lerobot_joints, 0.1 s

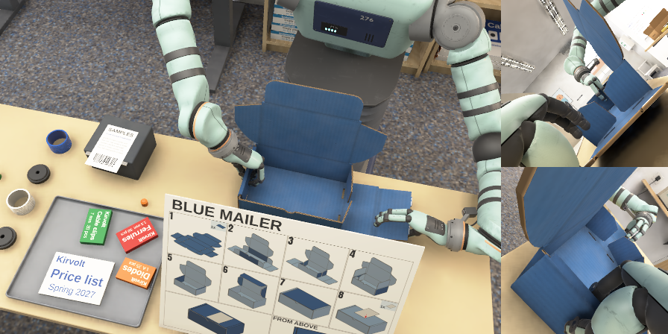R joints 132 56 -130 90 -20 47 78, 577 -108 820, 5 3 -100, -8 100 2, 3, tips 13 29 104, 18 44 106, 1 45 104. L joints 50 42 0 76 147 -103 -38, 586 213 814, 5 -64 -76, -6 76 -64, 54, tips 13 -6 104, 18 -72 105, 3 -73 106. Torso joints 104. Base. Camera 1100 69 1717, -52 -17 -84, -34 94 2
{"right_j1.pos": 132.3, "right_j2.pos": 55.6, "right_j3.pos": -129.9, "right_j4.pos": 90.0, "right_j5.pos": -20.0, "right_j6.pos": 46.7, "right_j7.pos": 78.3, "right_grip.pos": 3, "right_thumb_x.pos": 12.5, "right_thumb_y.pos": 28.8, "right_thumb_z.pos": 103.9, "right_index_x.pos": 17.8, "right_index_y.pos": 43.6, "right_index_z.pos": 105.8, "right_middle_x.pos": 0.8, "right_middle_y.pos": 44.5, "right_middle_z.pos": 104.0, "left_j1.pos": 49.9, "left_j2.pos": 42.3, "left_j3.pos": -0.2, "left_j4.pos": 76.1, "left_j5.pos": 146.6, "left_j6.pos": -102.8, "left_j7.pos": -38.2, "left_grip.pos": 67, "left_thumb_x.pos": 12.6, "left_thumb_y.pos": -5.9, "left_thumb_z.pos": 103.7, "left_index_x.pos": 18.1, "left_index_y.pos": -72.3, "left_index_z.pos": 105.1, "left_middle_x.pos": 3.1, "left_middle_y.pos": -72.6, "left_middle_z.pos": 105.7, "t1.pos": 104.0, "forward.pos": 0.0, "left.pos": 0.0, "turn_left.pos": 0.0}

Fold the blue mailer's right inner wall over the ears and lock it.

{"right_j1.pos": 132.0, "right_j2.pos": 55.4, "right_j3.pos": -129.9, "right_j4.pos": 89.9, "right_j5.pos": -20.0, "right_j6.pos": 46.3, "right_j7.pos": 78.3, "right_grip.pos": 0, "right_thumb_x.pos": 15.5, "right_thumb_y.pos": 58.8, "right_thumb_z.pos": 89.9, "right_index_x.pos": 15.8, "right_index_y.pos": 21.6, "right_index_z.pos": 93.8, "right_middle_x.pos": 3.8, "right_middle_y.pos": 35.5, "right_middle_z.pos": 100.0, "left_j1.pos": 50.0, "left_j2.pos": 42.3, "left_j3.pos": -0.2, "left_j4.pos": 75.9, "left_j5.pos": 146.5, "left_j6.pos": -102.8, "left_j7.pos": -38.2, "left_grip.pos": 67, "left_thumb_x.pos": 13.5, "left_thumb_y.pos": -6.8, "left_thumb_z.pos": 104.7, "left_index_x.pos": 18.0, "left_index_y.pos": -72.3, "left_index_z.pos": 105.1, "left_middle_x.pos": 3.2, "left_middle_y.pos": -72.8, "left_middle_z.pos": 105.7, "t1.pos": 103.7, "forward.pos": 0.0, "left.pos": 0.0, "turn_left.pos": 0.0}
